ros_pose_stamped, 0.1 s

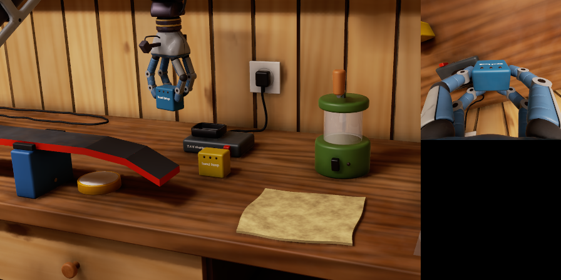R 787 501 997, -1 0 -100, -57 82 0, 54, tips 18 -34 147, 18 36 147, -18 16 143, -18 -16 143. Base. Camera 514 -941 1337, 23 92 -30, 97 -26 -4
pose: {position: {x: 0.7875, y: 0.5007, z: 0.9974}, orientation: {x: 0.300, y: -0.954, z: 0.000, w: 0.003}}
gripper: {position: 0.0543}
thumb: {thumb_x: 0.0184, thumb_y: -0.0343, thumb_z: 0.1466}
index: {index_x: 0.0184, index_y: 0.0360, index_z: 0.1468}
middle: {middle_x: -0.0184, middle_y: 0.0162, middle_z: 0.1428}
ring: {ring_x: -0.0184, ring_y: -0.0160, ring_z: 0.1429}
base: {forward: 0.0000, left: 0.0000, turn_left: 0.000}

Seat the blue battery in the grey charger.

pose: {position: {x: 0.8352, y: 0.4816, z: 0.9910}, orientation: {x: 0.366, y: -0.931, z: 0.000, w: 0.003}}
gripper: {position: 0.0391}
thumb: {thumb_x: 0.0184, thumb_y: -0.0182, thumb_z: 0.1430}
index: {index_x: 0.0184, index_y: 0.0126, index_z: 0.1413}
middle: {middle_x: -0.0184, middle_y: 0.0154, middle_z: 0.1429}
ring: {ring_x: -0.0184, ring_y: -0.0138, ring_z: 0.1425}
base: {forward: -0.0001, left: 0.0001, turn_left: 0.000}
